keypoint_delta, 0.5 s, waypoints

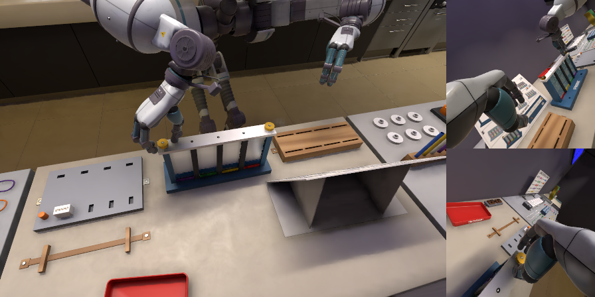R -154 472 404, -3 100 -1, -85 -3 -52, 41, tips 22 28 153, 30 89 154, 5 89 154. L 350 426 652, -17 89 -42, 34 45 82, 31, tips 21 -32 153, 30 -83 155, 6 -84 155. Camera 669, 2 78 63, 100 -2 0

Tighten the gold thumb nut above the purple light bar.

R499500507458501528552501461t500500500i500500500m500500500 L499500500501500500501500500t500500500i500500500m500500500
